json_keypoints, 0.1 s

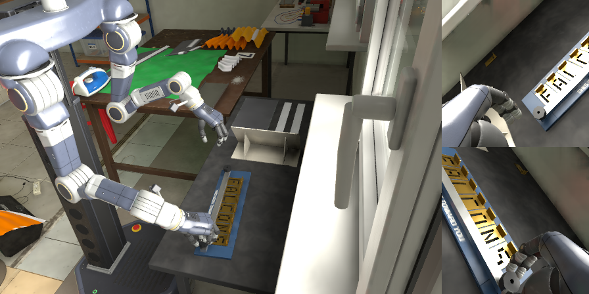R 478 -207 767, 6 4 -100, 81 59 7, 21, tips 15 27 124, 23 63 125, 6 62 125, -10 43 56, -22 42 51. L 386 171 854, 1 0 -100, -99 11 -1, 43, tips 16 -17 125, 23 -76 125, 6 -76 126, -10 -40 66, -22 -39 59. Base. Camera 794 -833 1579, -29 77 -57, 95 30 -7
{"right": {"points": [471.0, -211.7, 887.1, 461.8, -218.8, 765.9, 494.7, -195.0, 768.8], "thumb": [15.0, 26.9, 124.4], "index": [23.5, 62.9, 125.1], "middle": [6.1, 62.3, 125.0], "ring": [-9.9, 43.1, 56.2], "little": [-21.7, 41.6, 51.2]}, "left": {"points": [385.0, 171.2, 973.5, 354.0, 174.9, 853.4, 417.1, 167.7, 853.7], "thumb": [15.5, -17.3, 124.7], "index": [23.3, -75.8, 125.3], "middle": [5.9, -75.7, 125.7], "ring": [-10.0, -40.0, 66.1], "little": [-21.7, -38.9, 59.5]}, "base": [0.0, 0.0, 0.000]}

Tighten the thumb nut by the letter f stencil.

{"right": {"points": [470.5, -211.1, 885.4, 467.3, -214.0, 764.8, 488.3, -198.8, 766.7], "thumb": [16.5, 38.9, 121.3], "index": [22.3, 55.5, 122.8], "middle": [5.8, 57.5, 123.6], "ring": [-10.0, 43.0, 55.9], "little": [-21.2, 41.1, 51.6]}, "left": {"points": [384.9, 171.2, 973.5, 354.0, 174.9, 853.4, 417.0, 167.8, 853.7], "thumb": [15.3, -16.9, 124.7], "index": [23.3, -75.9, 125.2], "ring": [-10.0, -40.0, 66.0], "little": [-21.5, -38.9, 59.4]}}
